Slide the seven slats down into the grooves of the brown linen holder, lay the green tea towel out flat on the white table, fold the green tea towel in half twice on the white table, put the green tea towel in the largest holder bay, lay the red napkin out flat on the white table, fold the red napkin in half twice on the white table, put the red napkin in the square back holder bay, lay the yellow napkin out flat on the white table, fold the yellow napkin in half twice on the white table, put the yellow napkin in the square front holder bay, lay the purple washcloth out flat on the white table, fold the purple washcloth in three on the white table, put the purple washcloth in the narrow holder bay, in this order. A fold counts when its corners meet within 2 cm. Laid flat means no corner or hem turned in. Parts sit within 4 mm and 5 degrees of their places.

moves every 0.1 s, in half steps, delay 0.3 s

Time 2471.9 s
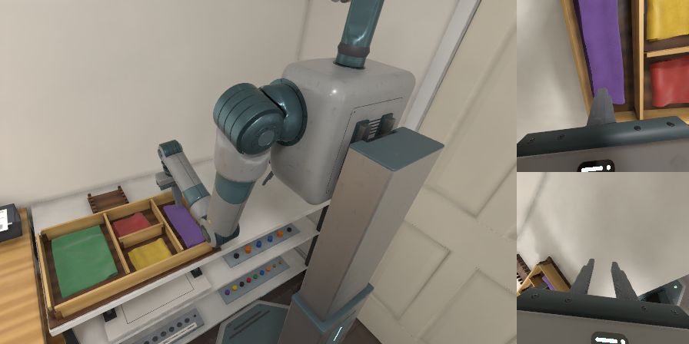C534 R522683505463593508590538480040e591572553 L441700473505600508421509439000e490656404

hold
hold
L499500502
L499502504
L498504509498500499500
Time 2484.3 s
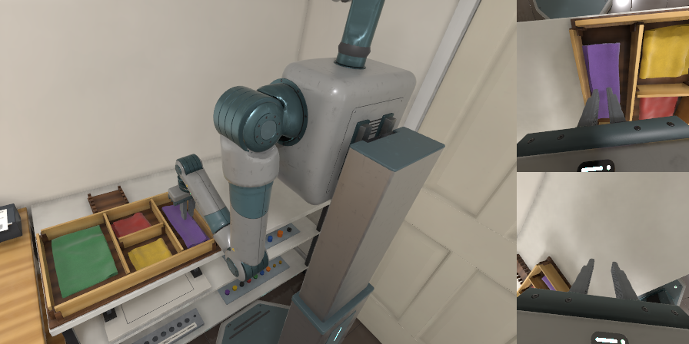C534 R522683506463593508590538480040e591571553 L454695453492598518426506433017e512661381

L465512556496484492500
L463512555496484492500
L465512556496484492500e451484564
L468512556496482492503e443484552
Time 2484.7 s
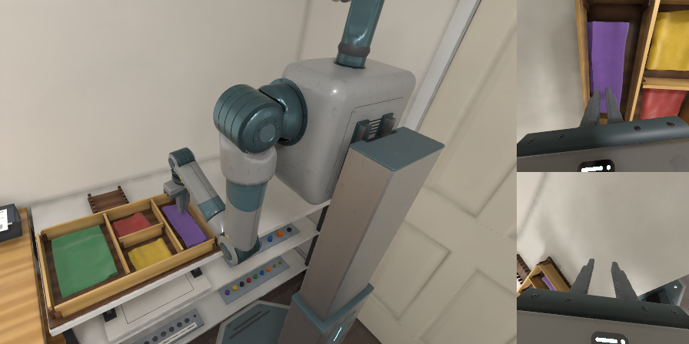C534 R522683505463593508590538480040e591572553 L449697461496599515432508427013e506660394

L470512550496484492500e445482546
L473512542495484494496
L480512530496488495500
L487512520498488496500
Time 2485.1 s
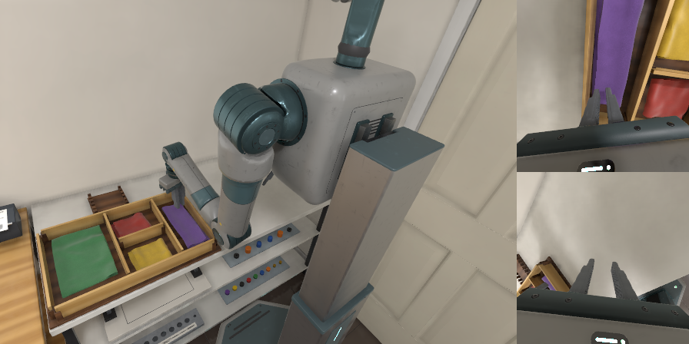C534 R522683505463593508590538480040e591572553 L442700472500599511441509420016e498657405

L492512514500490497500
L494514511498490499500
L494512508498492499500
L496512505498492499500
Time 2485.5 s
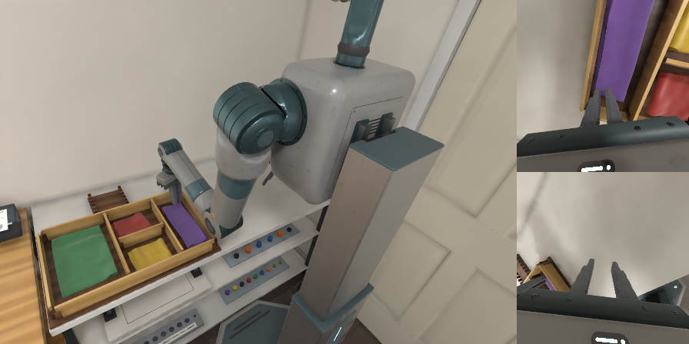C534 R522683506463593508590538480040e591572553 L438702478503600508448509415012e492654411

L498512503
L499512502
L500510500
L500508497
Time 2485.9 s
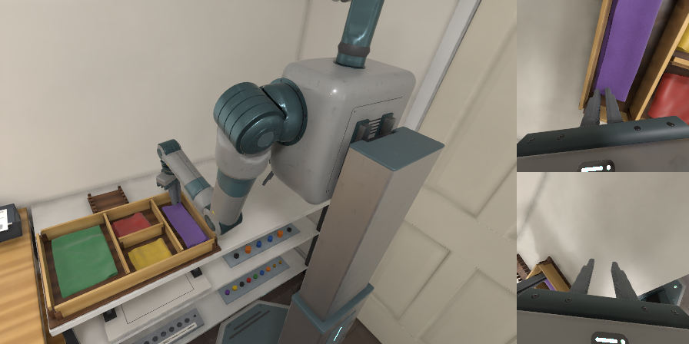C534 R522683505463593508590538480040e591572553 L437705480504600507453508412012e492653413

L500508497498500499500
L500508497
L501508498
L501508498
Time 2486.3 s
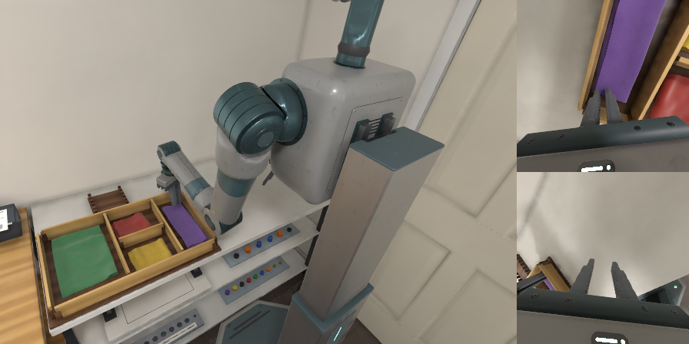C534 R522683505463593508590538480040e591572553 L437707481504600507454508412012e492653413

L501506498
L501506498502500501504
hold
L501504498
